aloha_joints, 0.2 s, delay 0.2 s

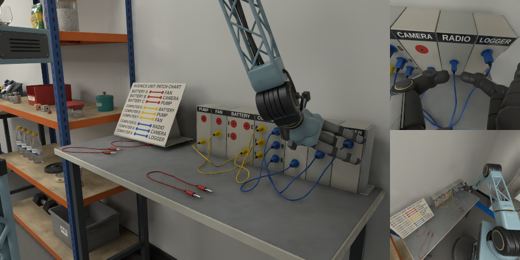R joints 71 70 -1 87 -62 -42 113, 486 -770 146, 74 -37 -56, -42 -90 3, 21, tips 0 -23 158, 30 125 157, 0 21 160, -30 125 157. Torso joints 790. Base. Camera -469 -713 412, 92 31 -24, 32 -95 -1
[1.244, 1.224, -0.011, 1.515, -1.080, -0.738, 1.974, 0.14, 0.000, -0.023, 0.158, 0.030, 0.125, 0.157, 0.000, 0.021, 0.160, -0.030, 0.125, 0.157, 0.790, 0.000, 0.000, 0.000]

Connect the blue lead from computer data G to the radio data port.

[1.350, 1.389, 0.065, 1.418, -1.062, -0.994, 1.929, 0.15, 0.000, -0.023, 0.158, 0.030, 0.125, 0.157, 0.000, 0.022, 0.160, -0.030, 0.125, 0.157, 0.790, 0.000, 0.000, 0.000]
